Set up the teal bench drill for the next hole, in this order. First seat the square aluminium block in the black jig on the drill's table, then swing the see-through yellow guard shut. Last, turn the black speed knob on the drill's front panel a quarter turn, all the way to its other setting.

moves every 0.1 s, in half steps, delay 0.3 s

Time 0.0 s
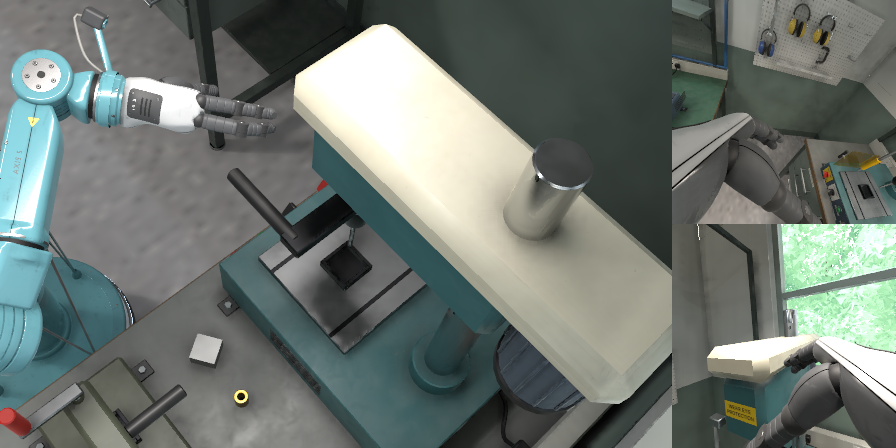C562 R482692393574553541565459436096t515488623i521606624m504606625e418699321 L410697506549555432439466428096t515512623i521394624m504394625e326715543

hold
Rm500498500
Ri498500500m500481499
Ri496500500m500456485
Ri495500500m501445462
Rm502460457
Ri498500500m502483469
Rm501496487
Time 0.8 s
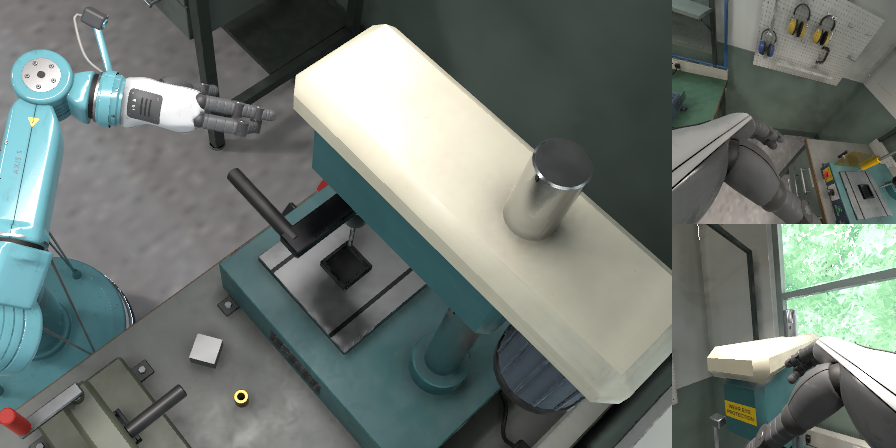C562 R482692393574553541565459436080t515488623i517606624m504561609e418699321 L410697506549555432439466428096t515512623i521394624m504394625e326715543

Rm500499494
Ri500499500m500500496
R500510502504498502500t500506501i500494501
R502526508510494508500t500511501i500489501
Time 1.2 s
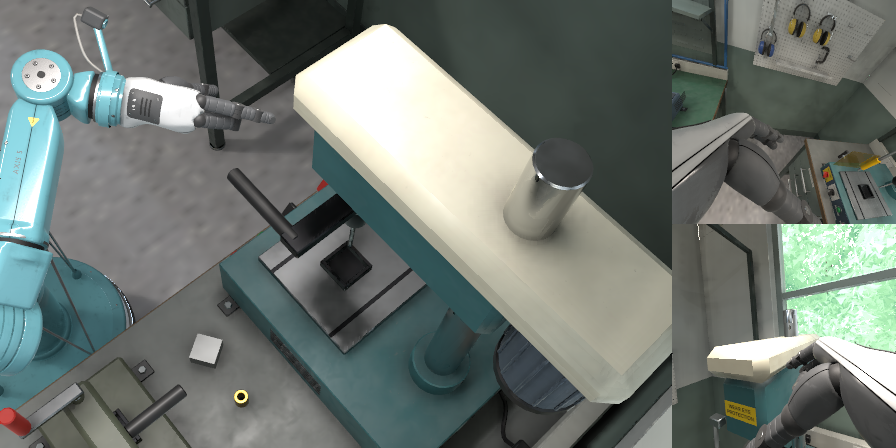C562 R482692393574553541565459436072t515488623i516605624m506544578e418699321 L410697506549555432439466428096t515512623i521394624m504394625e326715543

R506548518514490512500t500512501m500500499
R509570532518490516500i500493500
R515584550518492516500t500505500i500495500
R519586564514494512500
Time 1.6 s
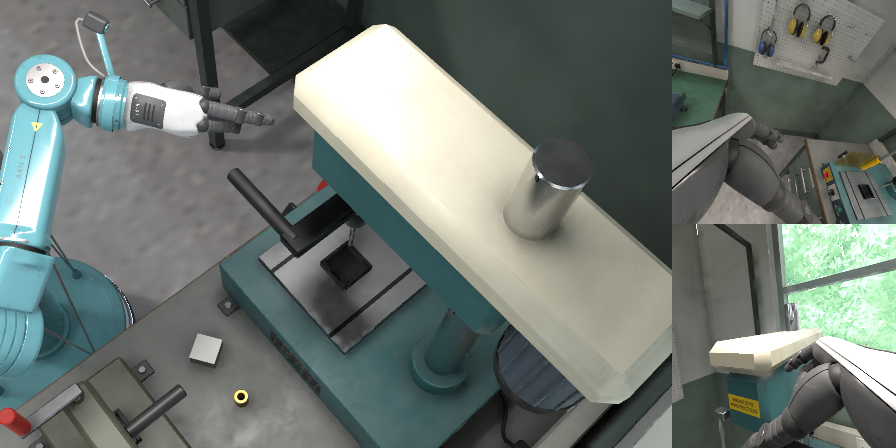C562 R482697395570554547569466437056t515498624i516595625m506544575e418702320 L410697506549555432439466428096t515512623i521394624m504394625e326715543

R523586570508498508500t500510501i500490501m500500498
R523584572506504504500t500502500i500499500m500499500
R521584574504510502500m500500501
R519584574502512498500m500500501e564630613
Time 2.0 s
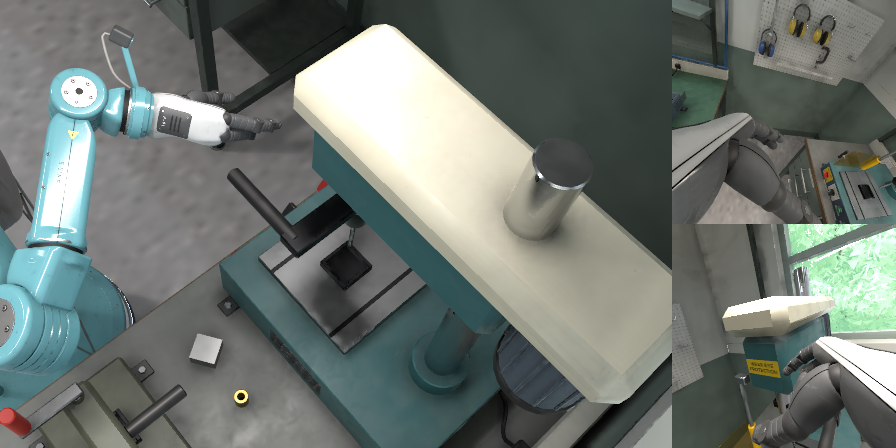C562 R485714407563555555575478437047t515504625i516588625m506544574e431713327 L410697506549555432439466428096t515512623i521394624m504394625e326715543

R515588572500516496500e540602603
R511592566500520494500e522586594
R501600552500524494500e509576582
R493606536500526494500e483600574
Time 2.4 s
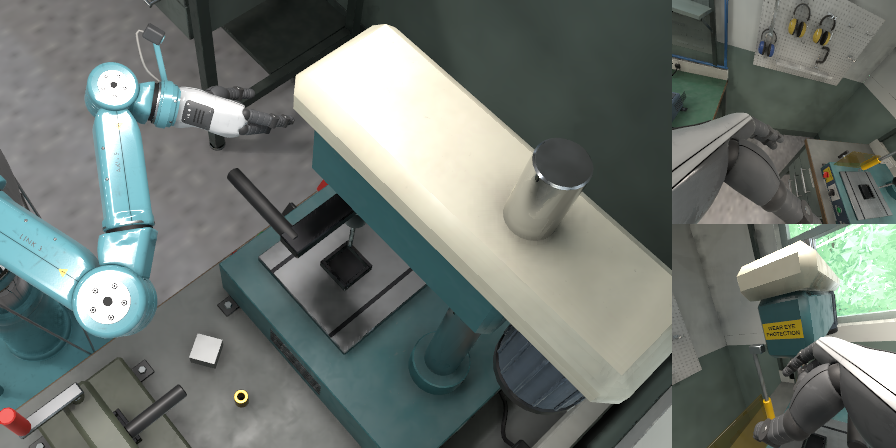C562 R490730421566554552570480432047t515505624i516589625m506544574e443734343 L410697506549555432439466428096t515512623i521394624m504394625e326715543

R484606512504528496500e445636561
R476606486506530498500e419638541
R469600459506530500500e412612515
R463592447506530502500e414584495
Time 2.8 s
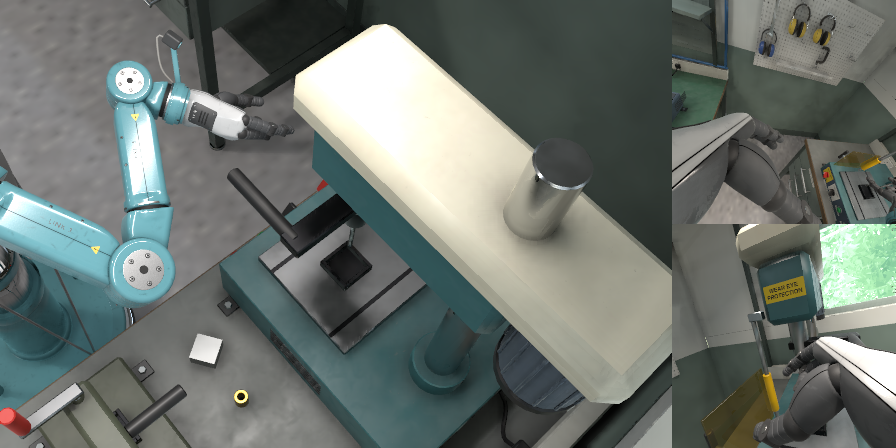C562 R489754430577551539555478419047t515504624i516589625m506544574e442761365 L410697506549555432439466428096t515512623i521394624m504394625e326715543

R459584439506528502500e416564483
R459578433506526504500e410556477
R457572429506526506500e400554478
R457570425506526506500e390548482
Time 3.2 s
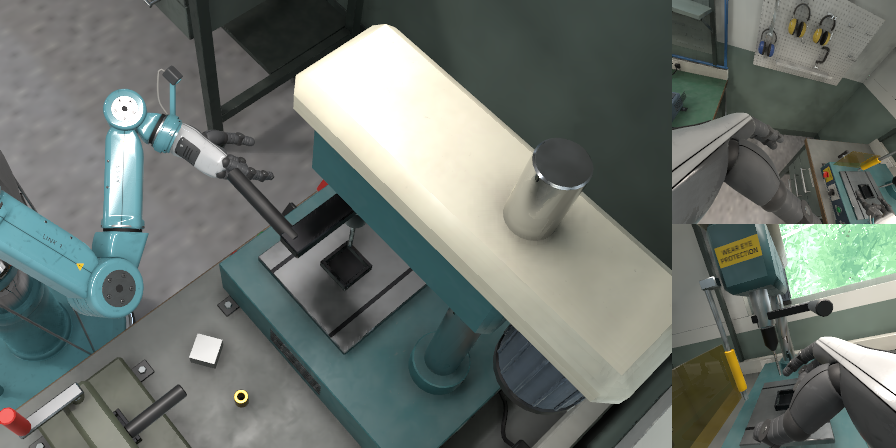C562 R482774419583551524537483409047t515504624i516589625m506544574e423780365 L410697506549555432439466428096t515512623i521394624m504394625e326715543

R457568425506526506500e384540486
R457566423504526508500e380532494
R457566425504526508500e378524504
R457568425504526508500e386516508
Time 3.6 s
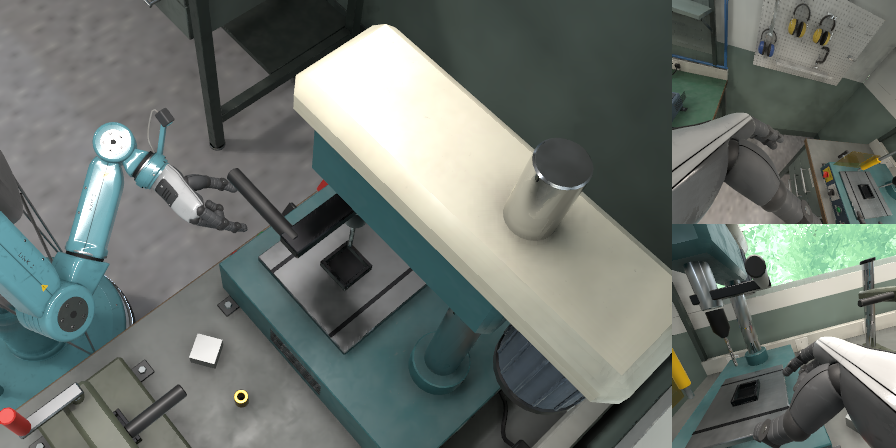C562 R474787406583554513523488403047t515504624i516589625m506544574e407788361 L410697506549555432439466428096t515512623i521394624m504394625e326715543

R457570425506528506500e410506501
R459572425506528506500e436498491
R463574429506530506500e452494491
R465578433506532506500e462494499
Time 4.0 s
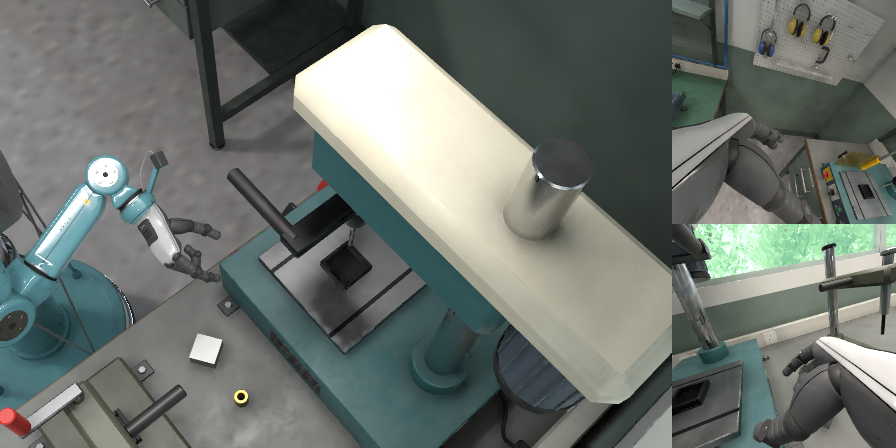C562 R465801389581558500505492400047t515504624i516589625m506544574e382793361 L410697506549555432439466428096t515512623i521394624m504394625e326715543

R467580439506532506500e472498508
R471582448506532506500e482502516
R481570460506528504500
R488550474504520502500
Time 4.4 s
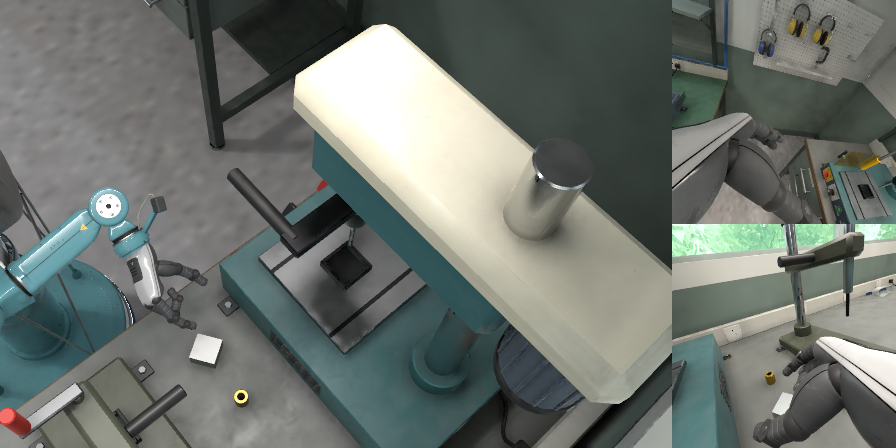C562 R456819372577562483481497402047t515504624i516589625m506544574e369792360 L410697506549555432439466428096t515512623i521394624m504394625e326715543

R492530486504512502500
hold
hold
hold
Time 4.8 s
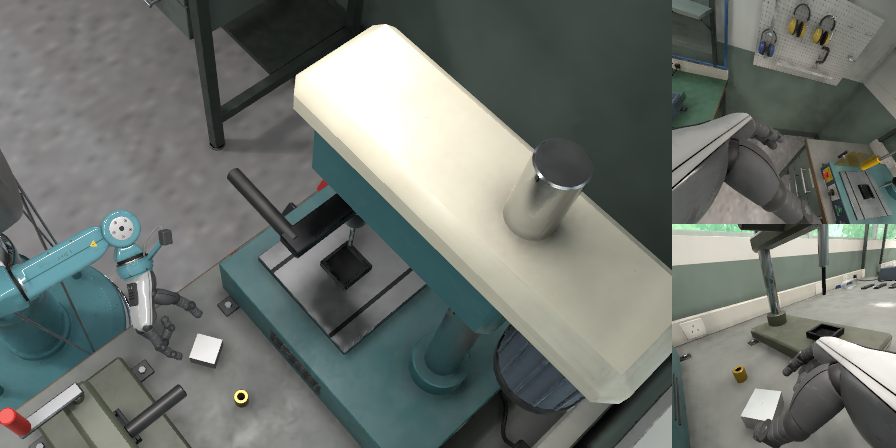C562 R453831366572564474466500406047t515504624i516589625m506544574e368793363 L410697506549555432439466428096t515512623i521394624m504394625e326715543

R514508496
R526518490
R532526489
R530528488
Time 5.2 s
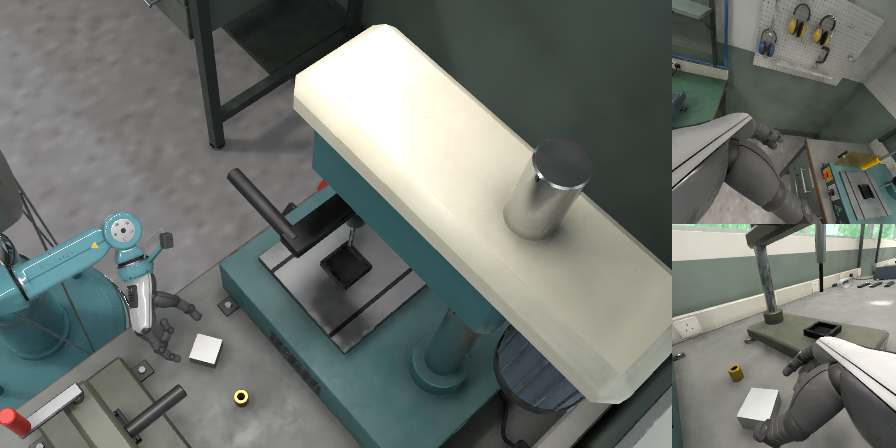C562 R454832365572565474466500406047t515504624i516589625m506544574e369793363 L410697506549555432439466428096t515512623i521394624m504394625e326715543

R524526490500500500500
R518522494
R510514496
hold
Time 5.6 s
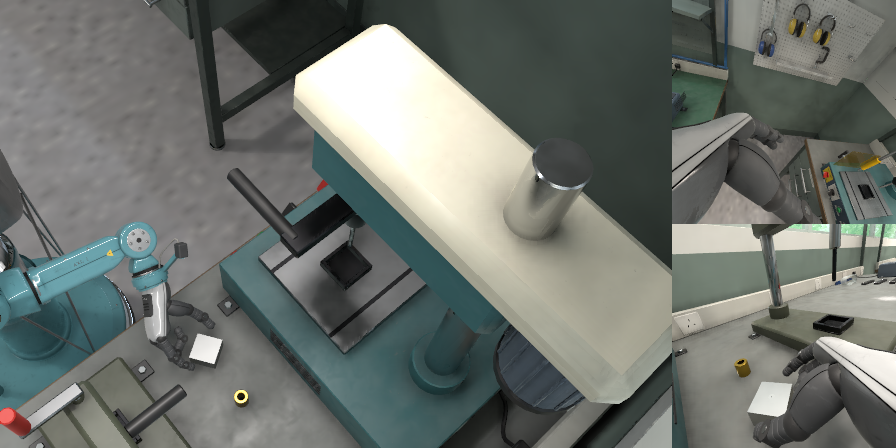C562 R459837363572565474466500406047t515504624i516589625m506544574e373794364 L410697506549555432439466428096t515512623i521394624m504394625e326715543

hold
hold
Rt500505500i500494500
hold
Rt500505500i500494500
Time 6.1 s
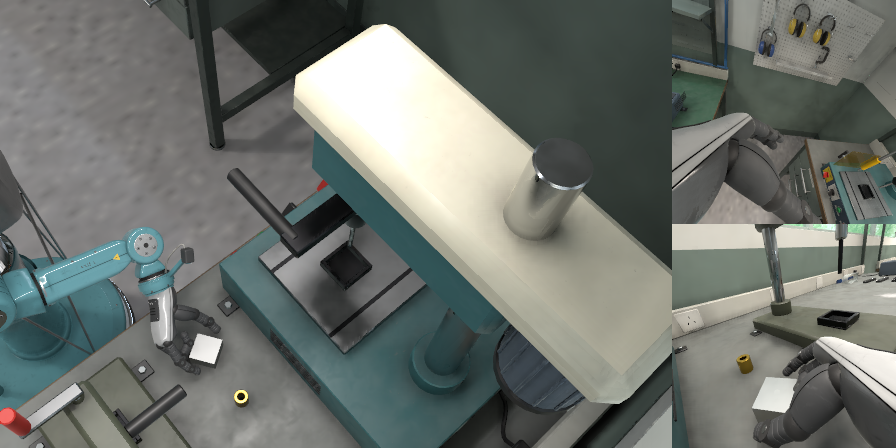C562 R461839362572564474466500406047t515504624i516589625m506544574e375794365 L410697506549555432439466428096t515512623i521394624m504394625e326715543

Rt500504500i500494500
Rt500504500i500494500
Rt500504500
Rt500503500i500496500
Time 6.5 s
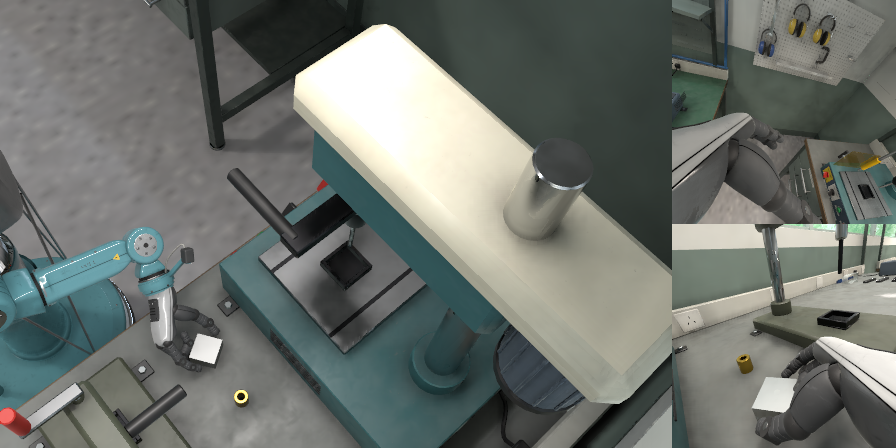C562 R461839362572565474466500406038t515510624i516582625m506544574e375794365 L410697506549555432439466428096t515512623i521394624m504394625e326715543

Rt500504500i500495500
Rt500504500
Rt500504500i500501500
Rt500505500i500495500
Rt501514498i501485497m500500497
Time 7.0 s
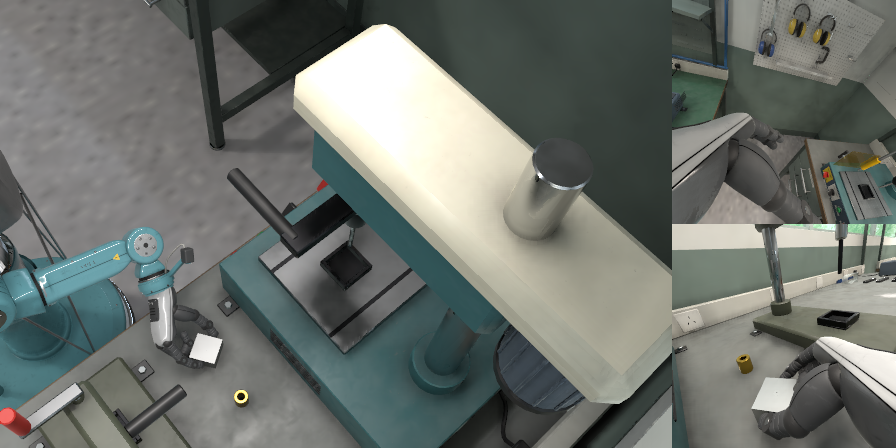C562 R461839362572565474466500406030t515515624i516576625m506544574e375794365 L410697506549555432439466428096t515512623i521394624m504394625e326715543

Rt501523495i502475494
Rt502525494i503475493m500500497
R500490500t502527494i503473493m500500497
R500476500m500500497e502498490
R500450500m500500497e500496486
R500424500m500500497e498496484
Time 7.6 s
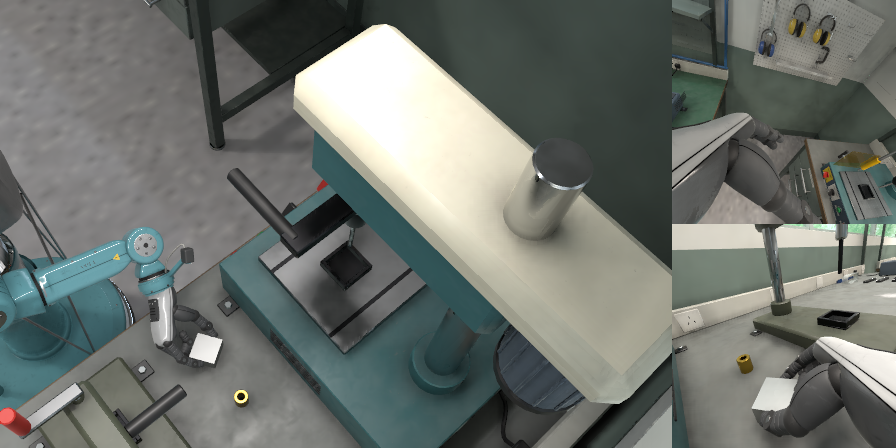C562 R461839362572565474466500406027t515517624i515574625m506544571e375794365 L410697506549555432439466428096t515512623i521394624m504394625e326715543

R506408502500490500500e498494476
R520402506500476500500t502527493m500500497e505488460
R542408515498464498500e517486458
R564422523498460498500m500500497e526494482
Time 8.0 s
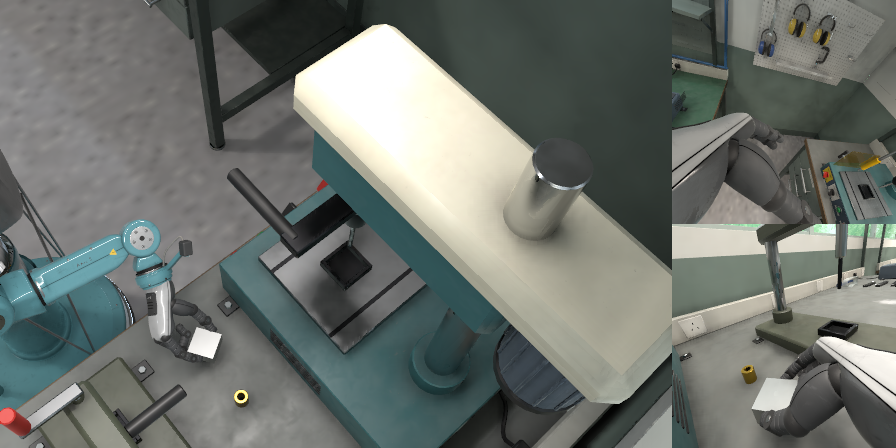C562 R461829362572565474466500406027t515517624i515573625m506544567e374793362 L410697506549555432439466428096t515512623i521394624m504394625e326715543

R580440531500460500500
R587452537500460500500
R593460537500460498500m500501499
R595468538500460498500e570484481
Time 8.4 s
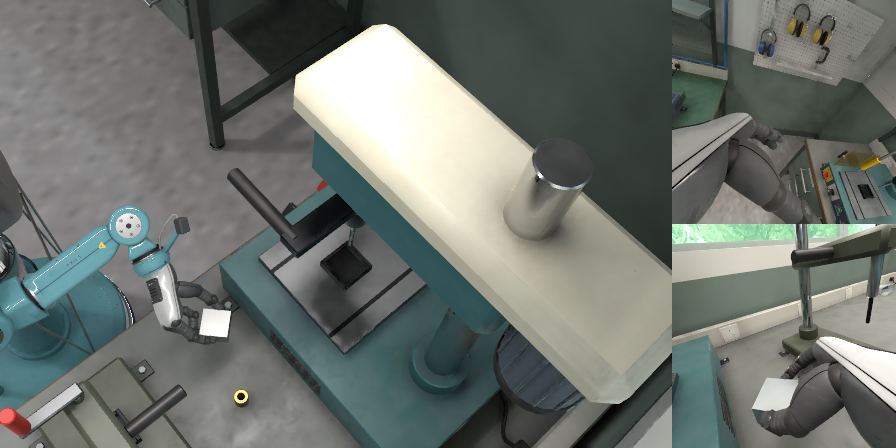C562 R469811366576564490488500401027t515517624i514574625m506544564e377792356 L410697505549555432439466428096t515512623i521394624m504394625e326715543

R595474540500460500500e574480479
R597480544500460500500e574476483
R597484546502460500500e572474487
R597490546502460500500e572470491
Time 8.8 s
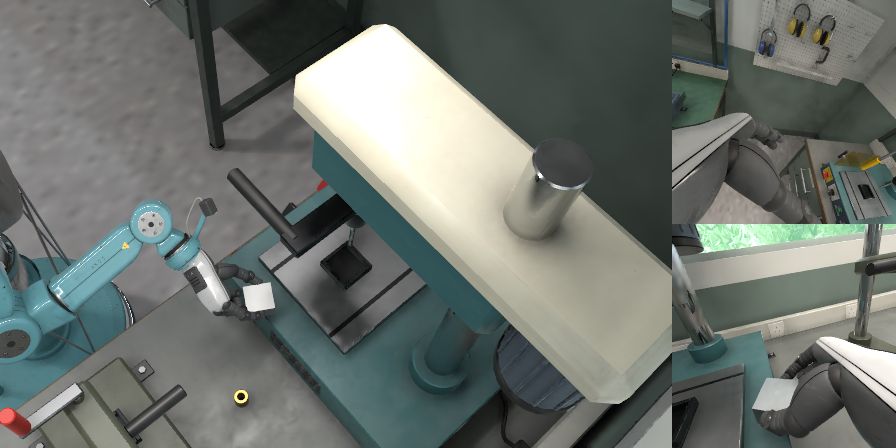C562 R491802376575564515520499402027t515517624i514574625m506545563e394789352 L410697506549555432439466428096t515512623i521394624m504394625e326715543

R593498544502462500500e568470497
R583506541500466498500e560472503
R567508537500476498500e550478513
R548508529
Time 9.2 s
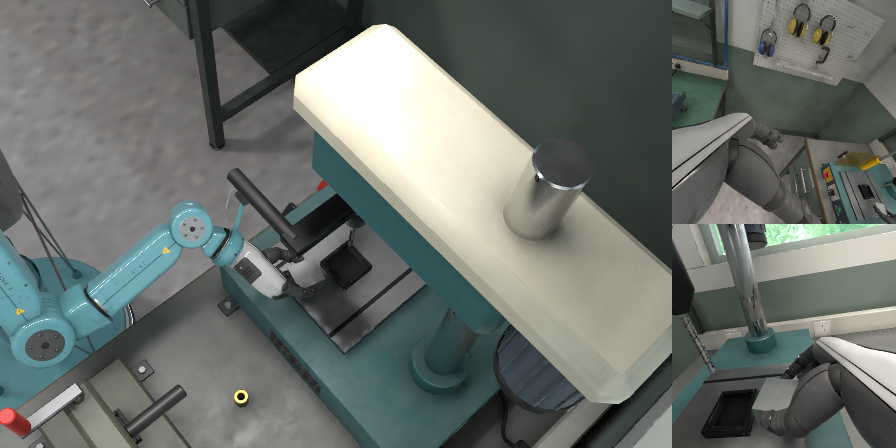C562 R511799386567565535547500412027t515517624i514574625m506545562e410783351 L410697506549555432439466428096t515512623i521394624m504394625e326715543

R528506518
R512504508
hold
hold
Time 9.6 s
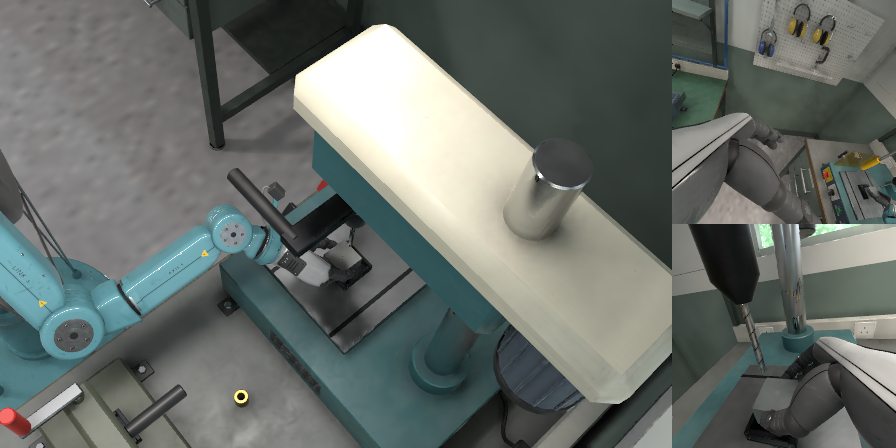C562 R523800393562564544558499419027t515517624i514574625m506545562e417780354 L410697506549555432439466428096t515512623i521394624m504394625e326715543

hold
hold
R498508498500498500500
R498516498
R498520498500498500500
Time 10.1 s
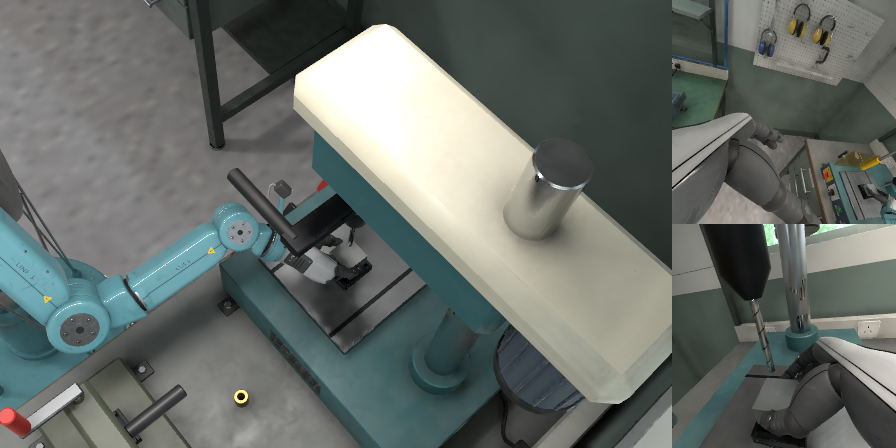C562 R524801394562564544558499419027t515517624i514574625m506545562e418780355 L410697506549555432439466428096t515512623i521394624m504394625e326715543

R500518502
R500518502
R500516500t501526494i504473492
R500510500
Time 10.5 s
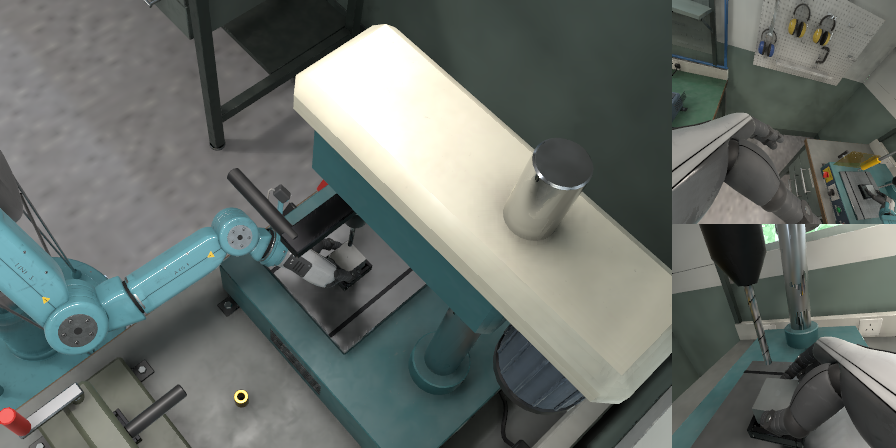C562 R524804394562564545559499420027t515517624i514574625m506545562e417781355 L410697506549555432439466428096t515512623i521394624m504394625e326715543

hold
hold
hold
Rt500514498i502486497
